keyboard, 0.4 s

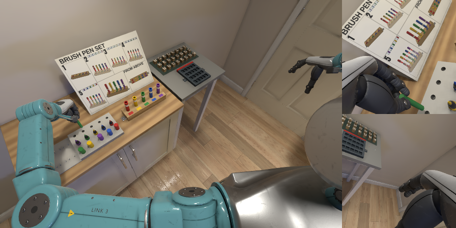R 557 440 492, 0 100 0, -10 0 99, 96, tips 15 -12 123, 21 106 124, 4 106 125. L -377 606 376, -1 100 0, 19 0 -98, 2, tips 15 -38 124, 24 -56 126, 6 -53 126. Base. Camera 742, 5 82 56, 100 -6 0

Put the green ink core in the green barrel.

L> d73 r26 w51 i1 x1 thumb 0 -2 -1 index 0 2 -1 middle 0 1 -1
